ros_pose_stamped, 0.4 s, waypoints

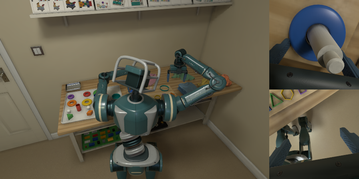R 285 -304 289, 0 0 -100, 0 -100 0, 110. L 514 15 31, -17 -5 -98, -30 95 0, 102. Base. Camera -686 -4 909, 81 1 -59, 1 -100 -1
right_pose: {position: {x: 0.2853, y: -0.3035, z: 0.2890}, orientation: {x: 1.000, y: -0.001, z: 0.000, w: 0.000}}
right_gripper: {position: 0.1100}
left_pose: {position: {x: 0.5143, y: 0.0146, z: 0.0313}, orientation: {x: 0.151, y: -0.985, z: 0.013, w: 0.087}}
left_gripper: {position: 0.1023}
base: {forward: 0.0000, left: 0.0000, turn_left: 0.000}

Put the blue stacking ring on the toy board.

left_pose: {position: {x: 0.5136, y: 0.0151, z: 0.0301}, orientation: {x: 0.152, y: -0.984, z: 0.013, w: 0.087}}
left_gripper: {position: 0.1100}
base: {forward: -0.0002, left: 0.0001, turn_left: 0.000}
